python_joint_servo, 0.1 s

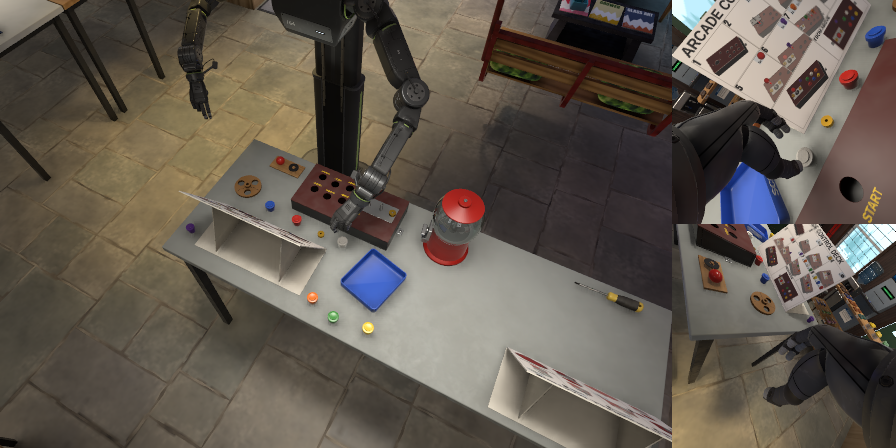R joints -13 63 -11 115 66 -45 -17, 397 -298 953, 0 0 -100, 76 65 0, 50, tips 13 8 104, 20 71 106, 5 71 105, -8 34 56, -18 33 50. L joints 41 50 -55 60 89 -38 -36, 580 385 908, 0 0 -100, -89 45 0, 41, tips 12 -13 104, 20 -66 105, 5 -66 105, -9 -34 55, -18 -32 50. Torso joints 880. Base. Camera 1252 720 2090, -47 -25 -84, -48 88 0
right.servo_j([-0.223, 1.108, -0.199, 2.013, 1.150, -0.778, -0.303])
right.gripper.move(0.050)
right.move_thumb(0.013, 0.008, 0.104)
right.move_index(0.020, 0.071, 0.106)
right.move_middle(0.005, 0.071, 0.105)
right.move_ring(-0.008, 0.034, 0.056)
right.move_little(-0.018, 0.033, 0.050)
left.servo_j([0.716, 0.881, -0.954, 1.048, 1.559, -0.670, -0.631])
left.gripper.move(0.041)
left.move_thumb(0.012, -0.013, 0.104)
left.move_index(0.020, -0.066, 0.105)
left.move_middle(0.005, -0.066, 0.105)
left.move_ring(-0.009, -0.034, 0.055)
left.move_little(-0.018, -0.032, 0.050)
torso.move(0.880)
base.move(0.000, 0.000, 0.000)

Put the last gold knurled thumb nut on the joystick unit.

right.servo_j([-0.223, 1.108, -0.199, 2.012, 1.151, -0.778, -0.304])
right.move_thumb(0.013, 0.007, 0.105)
right.move_middle(0.005, 0.070, 0.105)
left.servo_j([0.718, 0.814, -1.048, 1.157, 1.175, -0.559, -0.095])
left.gripper.move(0.042)
left.move_thumb(0.013, -0.013, 0.104)
left.move_middle(0.005, -0.067, 0.105)
left.move_little(-0.017, -0.033, 0.050)
